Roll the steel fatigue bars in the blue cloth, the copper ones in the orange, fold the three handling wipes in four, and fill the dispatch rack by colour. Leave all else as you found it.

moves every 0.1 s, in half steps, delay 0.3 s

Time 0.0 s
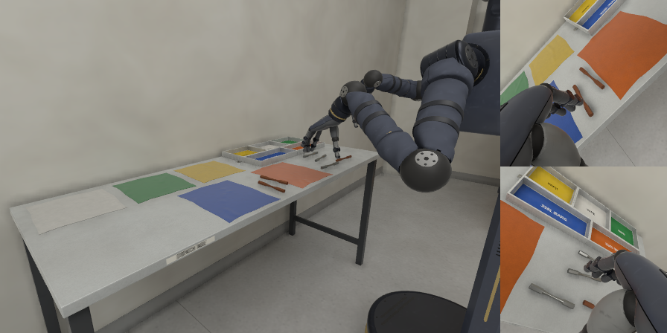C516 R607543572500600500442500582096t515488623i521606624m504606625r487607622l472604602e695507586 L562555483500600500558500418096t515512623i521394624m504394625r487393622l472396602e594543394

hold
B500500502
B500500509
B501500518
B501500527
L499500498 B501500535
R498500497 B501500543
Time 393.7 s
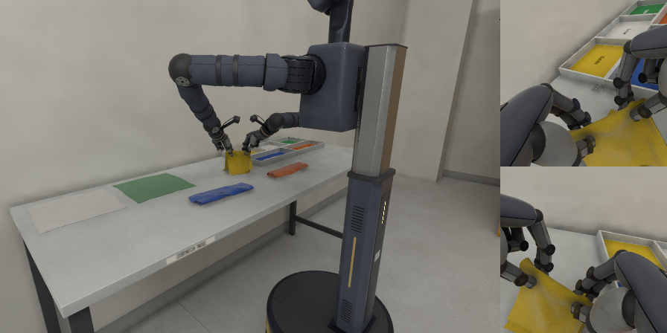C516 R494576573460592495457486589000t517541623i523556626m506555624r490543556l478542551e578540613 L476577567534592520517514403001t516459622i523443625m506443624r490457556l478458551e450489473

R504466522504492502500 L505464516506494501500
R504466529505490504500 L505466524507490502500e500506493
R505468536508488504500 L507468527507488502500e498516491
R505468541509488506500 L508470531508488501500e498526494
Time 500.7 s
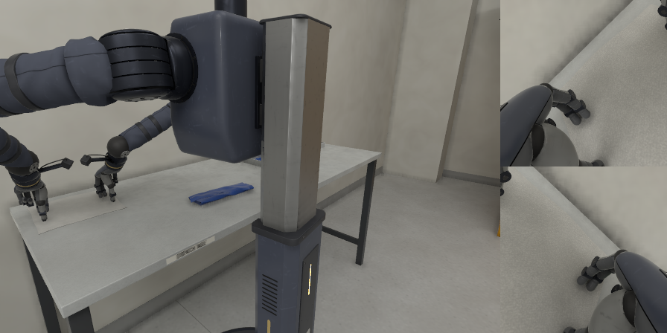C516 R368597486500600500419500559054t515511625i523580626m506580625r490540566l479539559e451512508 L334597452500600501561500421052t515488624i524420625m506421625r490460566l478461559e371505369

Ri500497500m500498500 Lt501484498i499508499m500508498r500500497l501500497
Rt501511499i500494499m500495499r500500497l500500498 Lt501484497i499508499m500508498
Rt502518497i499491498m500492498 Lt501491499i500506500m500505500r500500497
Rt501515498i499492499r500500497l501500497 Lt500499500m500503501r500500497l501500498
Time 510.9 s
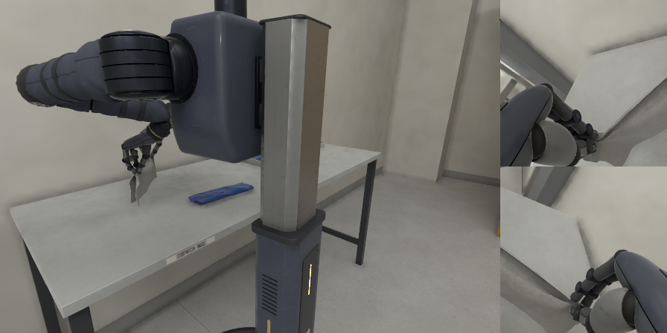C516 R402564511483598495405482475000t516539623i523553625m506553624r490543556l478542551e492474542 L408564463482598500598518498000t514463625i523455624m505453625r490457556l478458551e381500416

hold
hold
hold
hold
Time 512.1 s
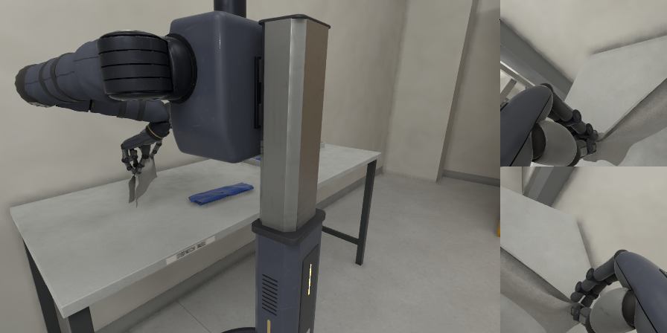C516 R402565511483599495405483475000t516539623i523553625m506553624r490543556l478542551e492473542 L408564462483598500598517498000t514463625i523455624m505453625r490457556l478458551e380500415

R475518496 L474516495
R472516496 L474518495e493486488
R473516497500500497500 L472518496499500498500e494474492
R472518499 L470518497500500497500e493480488
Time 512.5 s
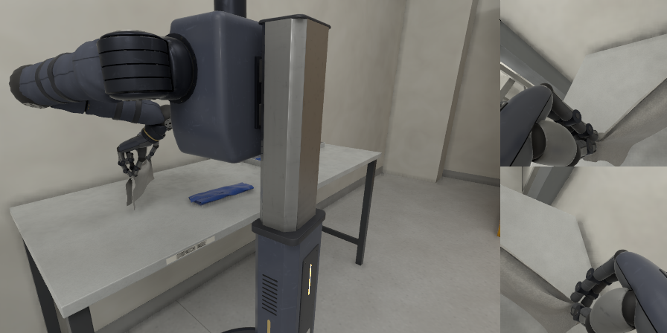C516 R398567510484599496405483475000t516539623i523553625m506553624r490543556l478542551e489475541 L404567462484599500599516498000t514463625i523455624m505453625r490457556l478458551e379500413

R469518498500500497500 L469518495
R468518497502500496500 L466518495499502496500
R466520495502502496500 L466520495501502494500
R465522496502502496500 L465520493501500494500
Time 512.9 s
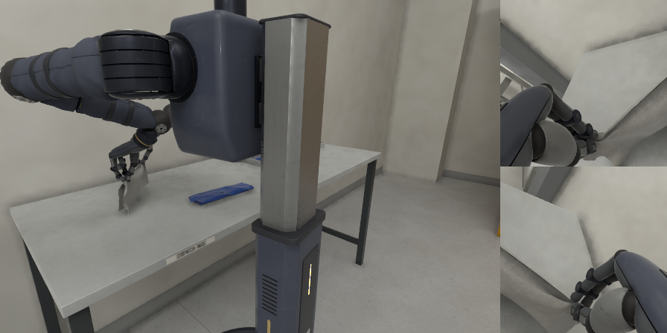C516 R392571510486599496404485474000t516539623i523553625m506553624r490543556l478542551e481476538 L398571461485599500599515498000t514463625i523455624m505453625r490457556l478458551e377497410

R468520497502500496500 L466520495499500496500
R470514497502500496500e461502467 L472516496499500496500
R476512498500500497500e477512482 L478512497
R479512498500500497500e479516485 L483510497500500497500
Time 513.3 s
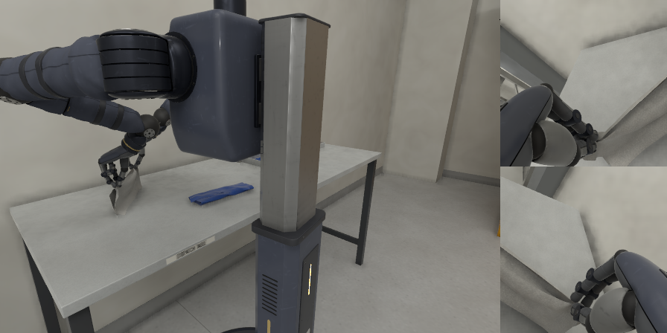C516 R385576509489599497404489475000t516539623i523553625m506553624r490543556l478542551e470475530 L390575460489599500599511498000t514463625i523455624m505453625r490457556l478458551e375497404

R479514498502500496500e479518485 L479514498500500497500
R473518497 L472520496499500496500
R468522497502502496500 L469522495499500496500
R469524495501500494500 L469522495501500494500
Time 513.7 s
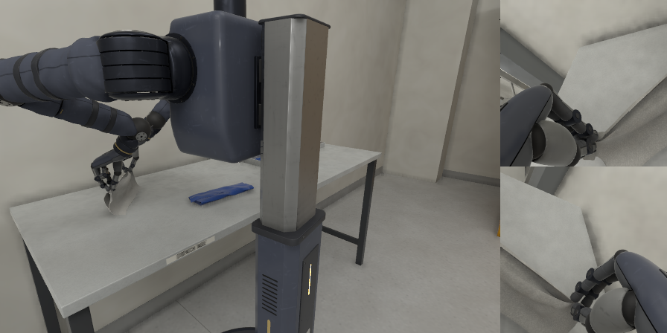C516 R380579508492600497404491474000t516539623i523553625m506553624r490543556l478542551e463477525 L386578460491600500600509498000t514463625i523455624m505453625r490457556l478458551e374498400

R470522497502500496500 L469522495
R470524497502500496500 L469524495500500497500
R470524497 L472524496499500496500
R470524497500500497500 L472524496499500496500
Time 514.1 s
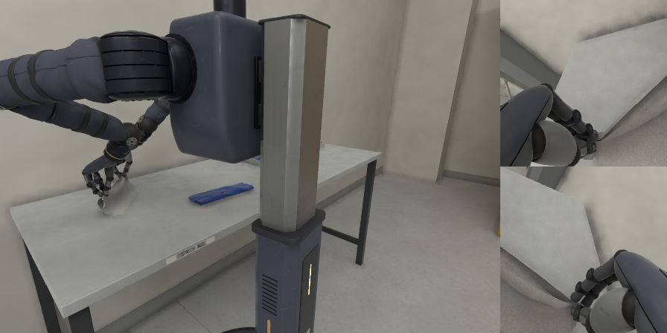C516 R373583507495600498403495474000t516539623i523553625m506553624r490543556l478542551e457482520 L379583459495600500600505498000t514463625i523455624m505453625r490457556l478458551e372499396

R473522497502500496500 L472524496499500496500
R475522496502500496500 L473522497502500496500
R475520496e487540480 L476520498502500496500
R478518497500500497500e493542483 L478518497500500497500
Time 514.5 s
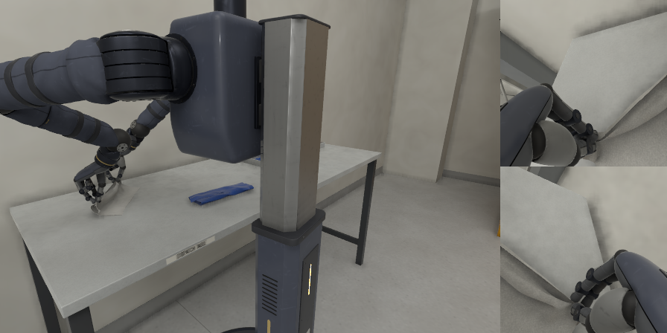C516 R367589506498600499403498474000t516539623i523553625m506553624r490543556l478542551e452490515 L373588458498600499600502498000t514463625i523455624m505453625r490457556l478458551e372502393

R479516498 L480516497499500498500
R482514499502500499500 L483514497499500498500
R487508500502500499500 L489510498500500497500
hold
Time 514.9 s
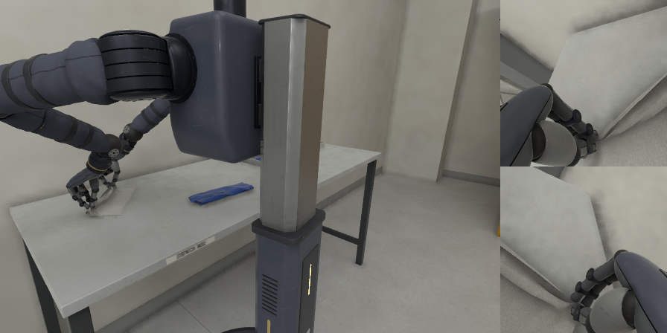C516 R362593506501600499403501474000t516539623i523553625m506553624r490543556l478542551e449498510 L368593458501600500600499498000t514463625i523455624m505453625r490457556l478458551e372503391

R500500500
hold
hold
Re504504505
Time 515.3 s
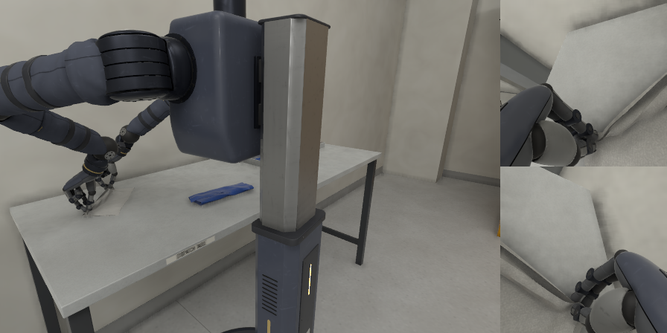C516 R359595506502600500403502474000t516539623i523553625m506553624r490543556l478542551e447503507 L366594457502600500600498498000t514463625i523455624m505453625r490457556l478458551e372504390

Re507510510
Re510514513
Re512514513
Re512518513
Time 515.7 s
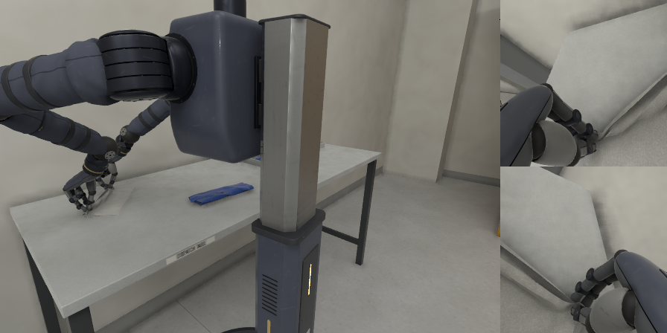C516 R359595506502600500403502474000t516539623i523553625m506553624r490543556l478542551e448503507 L366594457502600500600498498000t514463625i523455624m505453625r490457556l478458551e372504390

Re511520512
Re513520510
Re512520509
Re512522509
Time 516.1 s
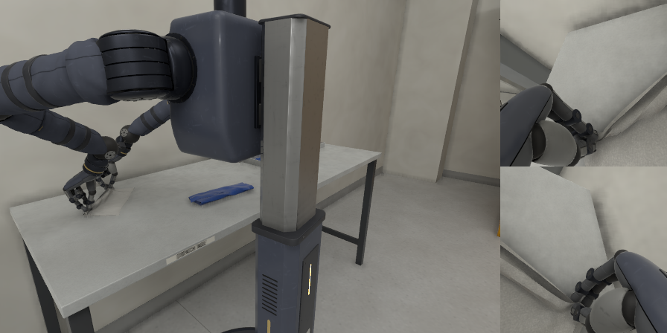C516 R360595506502600500403502474000t516539623i523553625m506553624r490543556l478542551e450507510 L366594458502600500600498498000t514463625i523455624m505453625r490457556l478458551e372504390

Re510524507
Re512524506
R500500500e512526503
Re511528502
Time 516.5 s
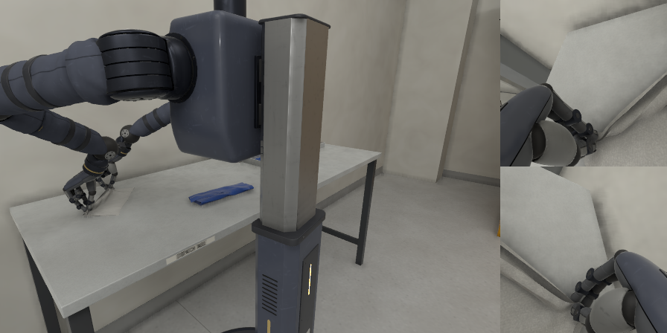C516 R360595506502600500403502474000t516539623i523553625m506553624r490543556l478542551e453511512 L366594458502600500600498498000t514463625i523455624m505453625r490457556l478458551e372504390

Re512530499
Re510530497
Re509530496
Re510530493
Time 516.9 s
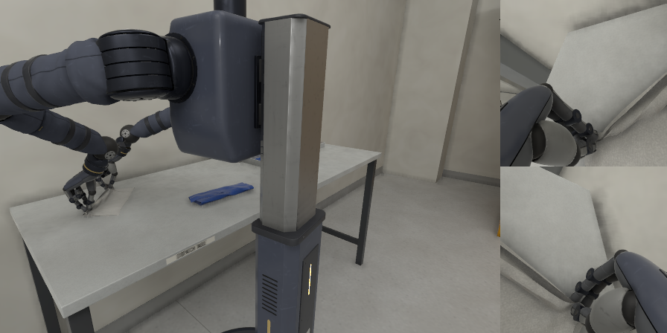C516 R360595506502600500403502474000t516539623i523553625m506553624r490543556l478542551e455517513 L366594458502600500600498498000t514463625i523455624m505453625r490457556l478458551e372504390

Re508530491
Re506530488
Rt500511496i499494498m500496498e504524489 L502500499t503480493i498504498m501506496r500500501
R503500500t499501499i500503500m500504500r500499504l501498502 Lt502493496i501493501m501495499r500502503l500500502
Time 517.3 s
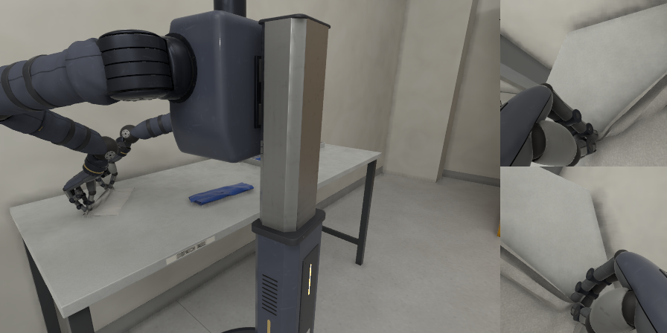C516 R360595506502600500403502474000t516539623i523553625m506553624r490543556l478542551e457523512 L366594458502600500600498498000t514463625i523455624m505453625r490457556l478458551e372504390

R504498499t499488501i501514500m500514501r500498508l501498506 L504498499t501509499i502482502m501483500r500501505l501503504
R506498501t499483501i500518500m500518501r500498506l501498507 L506498501t501515499i501477501m500481500r500502505l501502507
R506498501t499483502 L506498501t500518500i500480500m500480500r500501504
R504498499t499491500r500500502l500500503 L506498501t500510500i499487499m500489500r500500502l500500504
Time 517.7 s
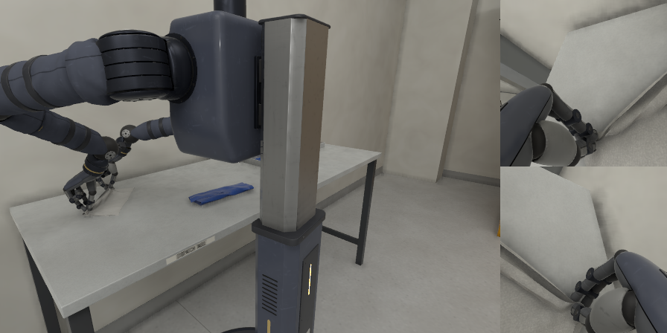C516 R360594506502600500403502474000t516540623i523555625m506555624r490542558l478541552e459528510 L366594457502600500600498498000t514462625i523452625m506450625r490458558l478459552e372504390

R504496499t500497500i500502500 L504494499i500495500m500495500r500500502
R503492500r500500502 L503490500r500500502
R503486500r500500502 L502486499501500502500r500500502
R503480500501500502500 L502482499500500503500r500500502
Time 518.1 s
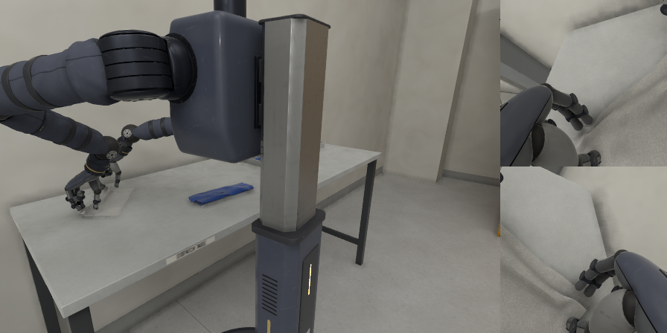C516 R361594506501600500403501474034t515523624i523571625m506571625r490541564l479539559e460528512 L367594458502600500600498498034t515478624i523429625m506428625r490459563l478461559e372504390

R502478503 L502478499
R501476502498500501500 L503476500
R504476502498502501500 L504476499501502502500r500501501
R510476503498504501500 L506478501
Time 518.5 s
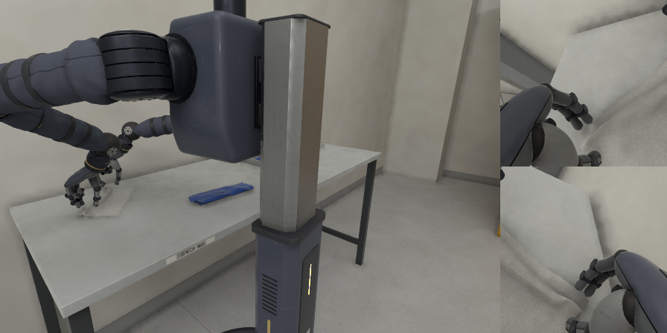C516 R361591506501600501403501474034t515522624i523571625m506571625r490541566l479539559e461527514 L367590457501600500600499498035t515478624i524429626m506428625r490459565l478461559e371503389

R517478503498504501500 L506478501503504500500e498480497
R523480498497506500500e530518517 L508478501503508500500e498480491
R528480494496510501500e537560493 L511478502503512500500
R533478498496512501500e539590466 L515478504502514499500
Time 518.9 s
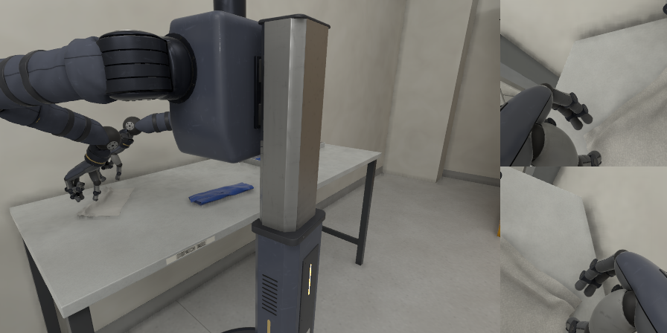C516 R363586507500600500403500476034t515522624i523571625m506571625r490541566l479539559e464526517 L368585457500600501600500497035t515478624i524429626m506428625r490460566l478461559e371501388

R540478503496514498500e534590452 L514478505502514499500
R540482503498516497500e526576448 L514480505504514499500
R537484503499516498500e520560450 L514482505504514499500
R530484500499512498500e514542458 L511484504503512500500
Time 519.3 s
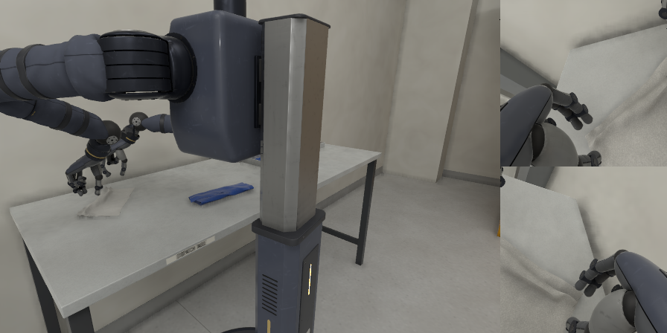C516 R369581506499600497401499483034t515522624i523571625m506571625r490541566l479539559e471537517 L371581458500600502599500488035t515478624i524429626m506428625r490460566l478461559e370497386

R523488501499508498500e508528467 L508488504502508499500
R513494500499504498500e501514482 L504494502
L501498502500502500500
L500500500
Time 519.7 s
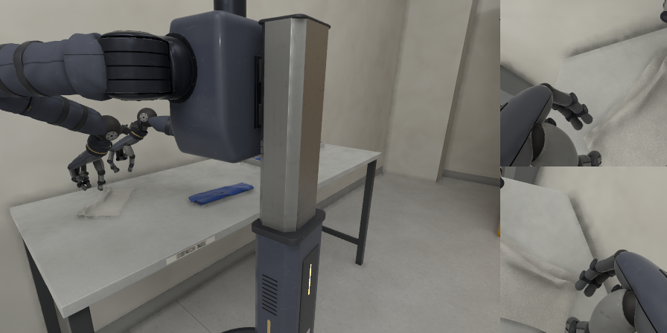C516 R377577507500600495400499494034t515522624i523571625m506571625r490541566l479539559e476550507 L373577459501600505598500479035t515478624i524429626m506428625r490460566l478461559e370494384

hold
hold
L491500502502508499500t500502500i500498500m500498500
L480500503503518498500t500510500i500489500m500490500
L471500501505524496500t500512500i500488500m500489500
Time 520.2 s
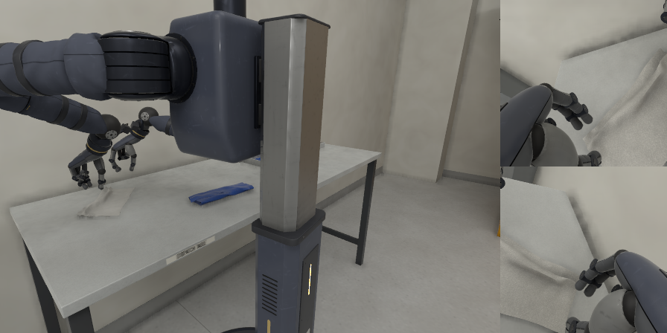C516 R378577507500600495400500495034t515522624i523571625m506571625r490541566l479539559e477552504 L374576459501600505597500477035t515478624i524429626m506428625r490460566l478461559e370494384

L468502504505528496500t500509500
L465502506506530495500
L462500506506534495500
Re500500500 L459500505506536495500e500486470
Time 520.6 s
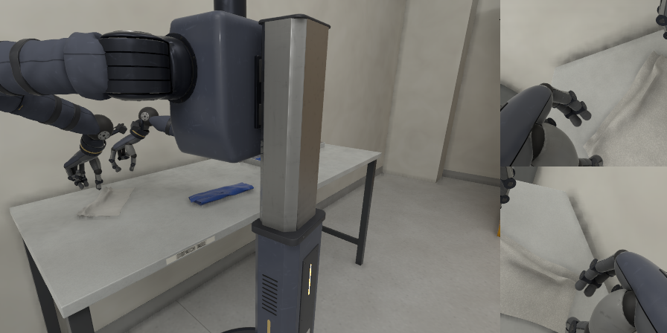C516 R378577507500600495400500495034t515522624i523571625m506571625r490541566l479539559e477552504 L370577460503600507594499466050t515486624i524420626m506420625r490460566l478461559e369493379

Re500500500 L458502506506536495500e500482480
L458502506505536494500
L458502506505538494500e501488494
L459502505506536495500e500496497
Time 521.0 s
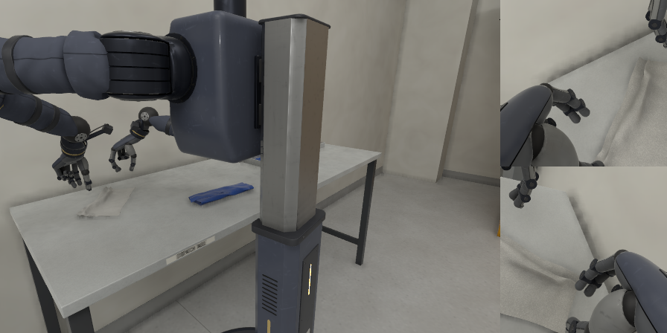C516 R378577507500600495400500495034t515522624i523571625m506571625r490541566l479539559e477552504 L362577461509599509583498444058t515490624i524417626m506417625r490460566l478461559e369491372

L462500506506534495500e501496504
R500500500 L465500506508530497500e500512503
L466500508506528498500e499538496
L471502504505526496500e502556486
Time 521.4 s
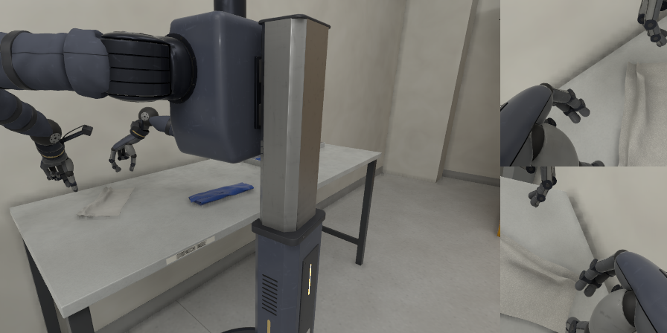C516 R378577507500600495400500495034t515522624i523571625m506571625r490541566l479539559e477552504 L353578463516598509564497423058t515490624i524417626m506417625r490460566l478461559e369489371

L477502502505522496500e503556490
L483500500503514498500
hold
L501498502501502502500
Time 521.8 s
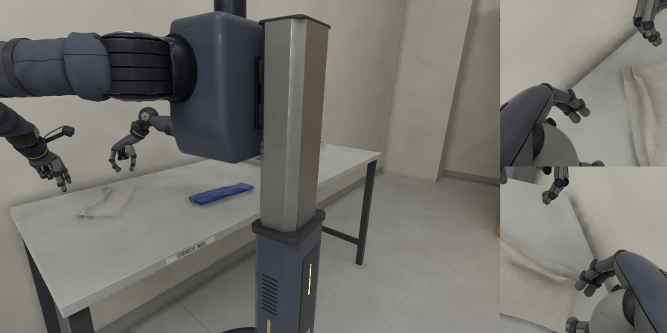C516 R378577507500600495400500495034t515522624i523571625m506571625r490541566l479539559e477552504 L346578464521597510547499411058t515490624i524417626m506417625r490460566l478461559e369496370

hold
hold
R499498498
R498496497500498503500
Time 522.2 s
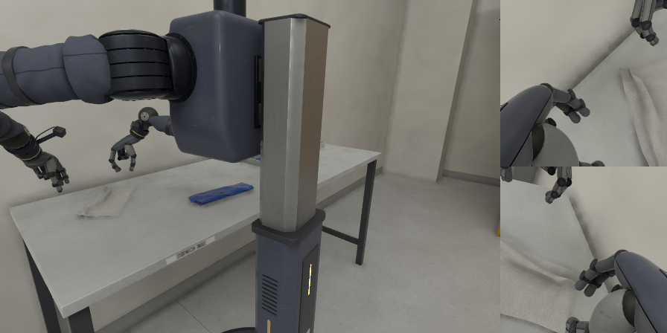C516 R378577507500600495400500495034t515522624i523571625m506571625r490541566l479539559e477552504 L344578464522597510541500409058t515490624i524417626m506417625r490460566l478461559e370500370

R494494492499494508500
R490490487497490512500e507500510
R486484481496486518500e509498516
R482476476495484524500e511498514
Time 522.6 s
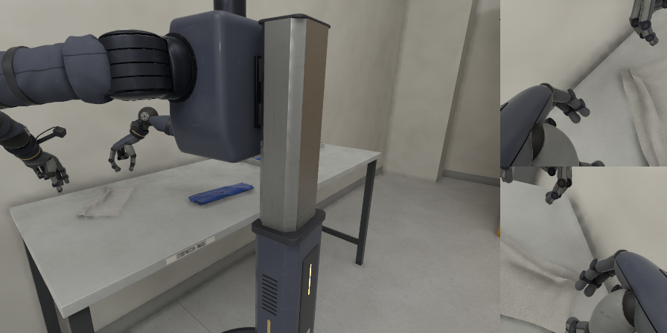C516 R377577506500600495400499494034t515522624i523571625m506571625r490541566l479539559e477552504 L344578464522597510541500409058t515490624i524417626m506417625r490460566l478461559e370500369

R480470470493482528500e512500513
R482466469493480530500e516498515
R483460463491480534500e517498517
R484452462489482538500e521498519
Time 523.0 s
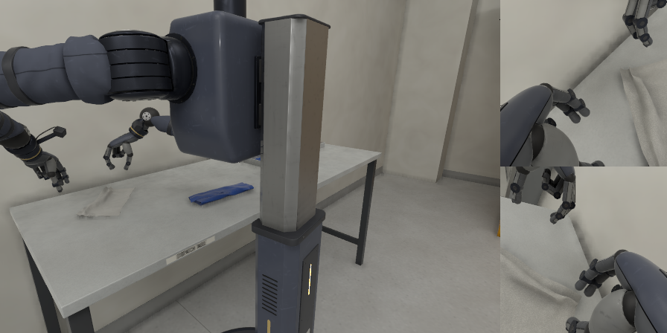C516 R374573502487599491402486485034t515522624i523571625m506571625r490541566l479539559e479552506 L344578464522597510541500409058t515490624i524417626m506417625r490460566l478461559e370500369

R487446462486484542500e523500521
R492440469485486543500e525498524
R495438474482492543500e527496523
R499434481479498543500e529496523 L500500500
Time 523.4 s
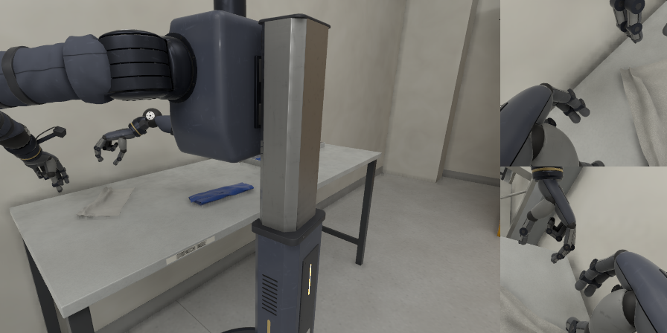C516 R369564494465592482412461473034t515522624i523571625m506571625r490541566l479539559e482551510 L344578464522597510541500409058t515490624i524417626m506417625r490460566l478461559e370500369

R504436492476504542500e531496525
R506440505476510538500e533494525
R510448520474518532500e532492523
R508456531473524527500e530492520
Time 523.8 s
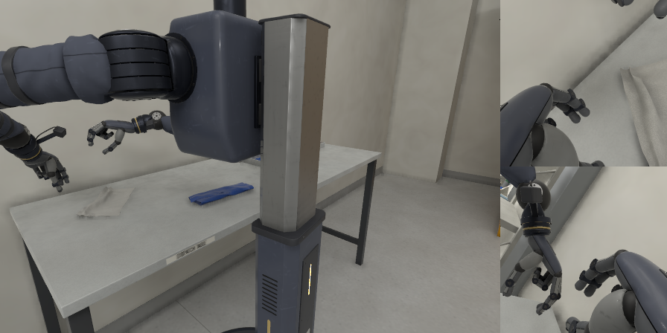C516 R366550488439573468431432475034t515522624i523571625m506571625r490541566l479539559e488550515 L344578464522597510541500409058t515490624i524417626m506417625r490460566l478461559e370500369

R502458536468532521500e521496515
R493456538462536516500e506498505
R489462536460538510500e494500499
R487486537459540498500e490500497
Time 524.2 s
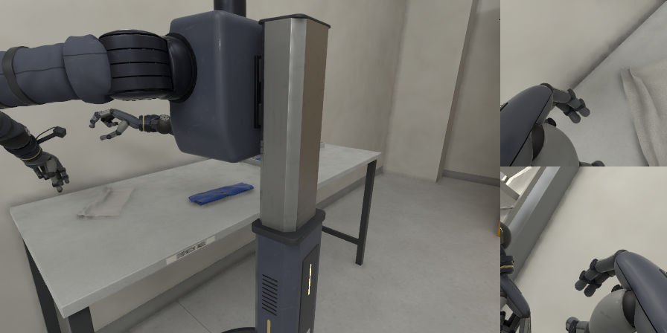C516 R367537491420549466449414497034t515522624i523571625m506571625r490541566l479539559e495548521 L344578464522597510541500409058t515490624i524417626m506417625r490460566l478461559e370500370

R492510536460540487500e489500496
R498532531463538477500e489500496
R505552521467534469500e489498498
R513568510471530461500e489496498
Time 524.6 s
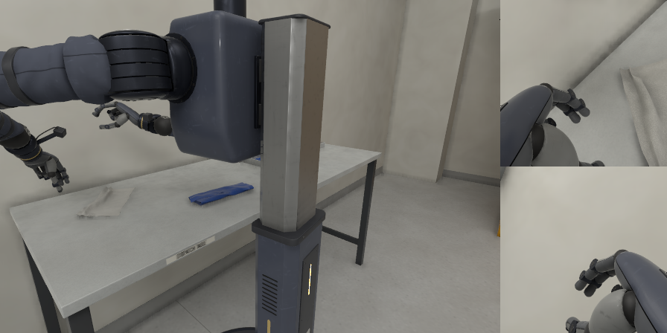C516 R365530500409536479459416535034t515522624i523571625m506571625r490541566l479539559e495548522 L344578464522597510541500409058t515490624i524417626m506417625r490460566l478461559e370500370

R521580502476524453500
R530584490479518451500
R537584480483514450500
R544578472486510451500
